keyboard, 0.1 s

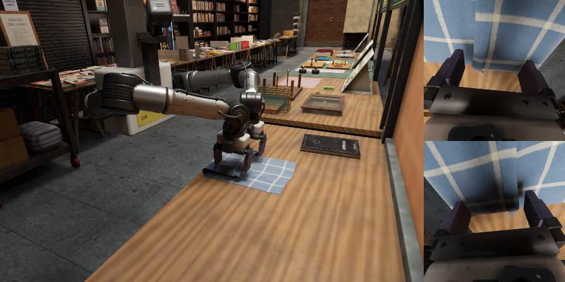R 55 425 790, -3 100 1, 88 3 -48, 94. L 120 425 903, -3 100 2, -88 -3 48, 94. Camera 472, -1 40 92, 100 3 0

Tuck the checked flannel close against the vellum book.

R> r3 l1 L> r3 l1
